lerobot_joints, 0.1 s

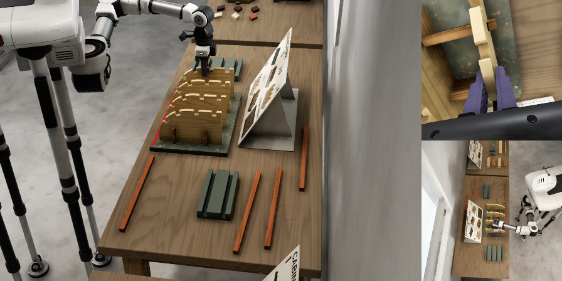R joints -79 109 85 114 71 87 -16, 651 145 127, -1 1 -100, 34 94 0, 12. Torso joints 580. Base. Camera 371 -1663 1125, 13 80 -58, 98 -18 -3
{"j1.pos": -78.7, "j2.pos": 108.6, "j3.pos": 85.1, "j4.pos": 114.2, "j5.pos": 71.0, "j6.pos": 87.3, "j7.pos": -15.7, "grip.pos": 11, "t1.pos": 580.3, "forward.pos": 0.0, "left.pos": 0.0, "turn_left.pos": 0.0}

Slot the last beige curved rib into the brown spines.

{"j1.pos": -78.5, "j2.pos": 108.5, "j3.pos": 85.4, "j4.pos": 114.1, "j5.pos": 71.2, "j6.pos": 87.1, "j7.pos": -15.7, "grip.pos": 27, "t1.pos": 579.9, "forward.pos": 0.1, "left.pos": 0.0, "turn_left.pos": 0.0}
